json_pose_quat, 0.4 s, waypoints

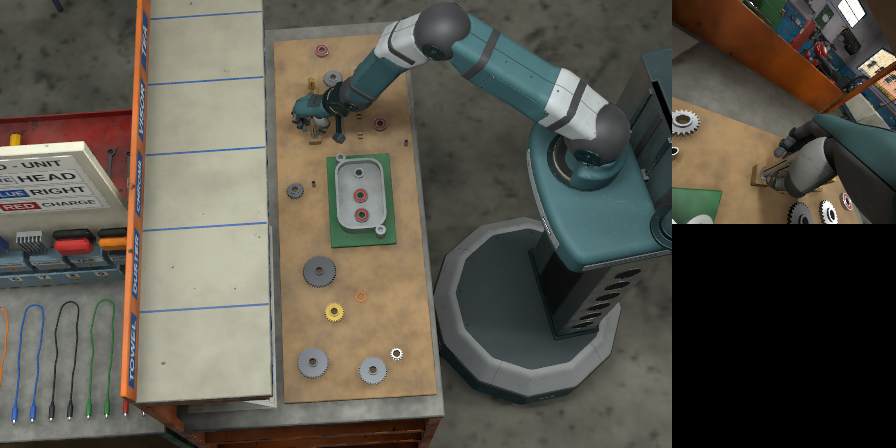R 550 -327 74, 0 0 -100, 82 -58 0, 22, tips 16 29 124, 23 65 125, 6 66 125. Camera 603 628 1827, -3 -37 -93, -98 19 -4
{"arm": {"position": [0.550, -0.327, 0.074], "rotation": [0.002, -0.888, -0.461, 0.001], "gripper": 0.022, "thumb": [0.016, 0.029, 0.124], "index": [0.023, 0.065, 0.125], "middle": [0.006, 0.066, 0.125]}}

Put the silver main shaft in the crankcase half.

{"arm": {"position": [0.550, -0.327, 0.072], "rotation": [0.001, -0.887, -0.462, -0.001], "gripper": 0.016, "thumb": [0.015, 0.032, 0.125], "index": [0.023, 0.062, 0.126], "middle": [0.006, 0.062, 0.126]}}
